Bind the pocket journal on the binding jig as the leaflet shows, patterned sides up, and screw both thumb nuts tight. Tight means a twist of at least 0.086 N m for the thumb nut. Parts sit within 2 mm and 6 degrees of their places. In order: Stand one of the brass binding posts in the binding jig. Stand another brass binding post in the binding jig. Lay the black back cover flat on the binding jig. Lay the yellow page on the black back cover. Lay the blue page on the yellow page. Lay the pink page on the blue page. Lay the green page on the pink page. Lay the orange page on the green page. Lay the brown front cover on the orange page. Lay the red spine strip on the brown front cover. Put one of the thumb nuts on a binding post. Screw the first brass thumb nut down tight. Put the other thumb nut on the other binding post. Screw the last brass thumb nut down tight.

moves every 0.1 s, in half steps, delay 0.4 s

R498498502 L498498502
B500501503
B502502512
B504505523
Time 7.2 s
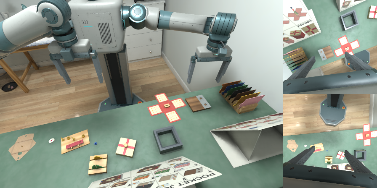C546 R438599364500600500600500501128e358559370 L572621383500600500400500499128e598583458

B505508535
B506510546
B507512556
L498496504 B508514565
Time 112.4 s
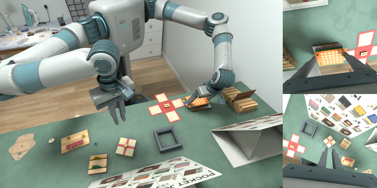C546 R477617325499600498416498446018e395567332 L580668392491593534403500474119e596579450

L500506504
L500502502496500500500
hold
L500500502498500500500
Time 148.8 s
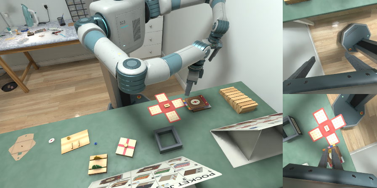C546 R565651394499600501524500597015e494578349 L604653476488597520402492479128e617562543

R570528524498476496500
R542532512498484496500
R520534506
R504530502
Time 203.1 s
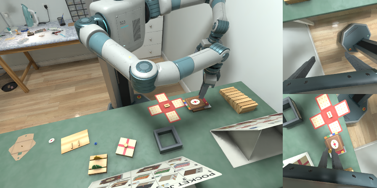C546 R583652388499600501521500598015e504586358 L604653476488597520402492479128e617562543

R504530500500498498500
R498522500
hold
hold
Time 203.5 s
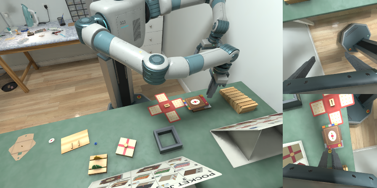C546 R593657391499600500510500600015e511587366 L604653476488597520402492479128e617562543

hold
hold
hold
hold
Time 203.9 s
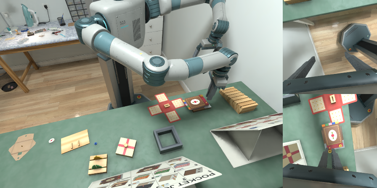C546 R593660391500600500509500600015e511589367 L604653476488597520402492479128e617562543

R494498498
hold
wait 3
R496500500
R496504500
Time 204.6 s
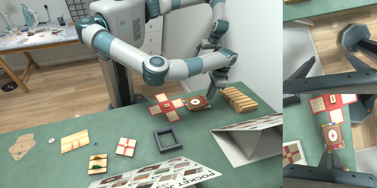C546 R593660391500600500509500600015e511589366 L604653476488597520402492479128e617562543

R496512500
R496520502
R496524502
R496526502
R496522500
R496518500
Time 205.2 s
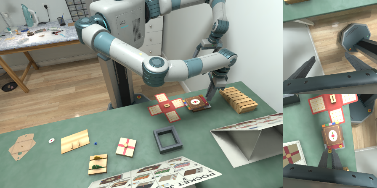C546 R592662391500600500509500600015e511590366 L604653476488597520402492479128e617562543

R496512500
hold
R498502500
hold
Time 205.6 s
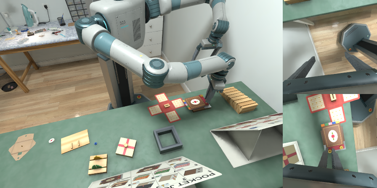C546 R592666391500600500509500600015e511592367 L604653476488597520402492479128e617562543

hold
hold
hold
R496500500
R496502500
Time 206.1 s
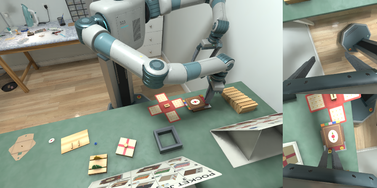C546 R592667391500600500509500600015e511593367 L604653476488597520402492479128e617562543

R496506500
R498506500
R498506500
R498506500
R496506500
R496504500
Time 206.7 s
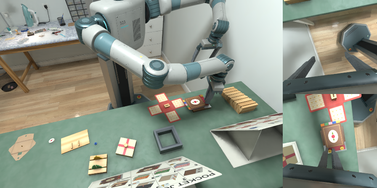C546 R592668391500600500509500600015e511594367 L604653476488597520402492479128e617562543

R496498500
hold
hold
hold
hold
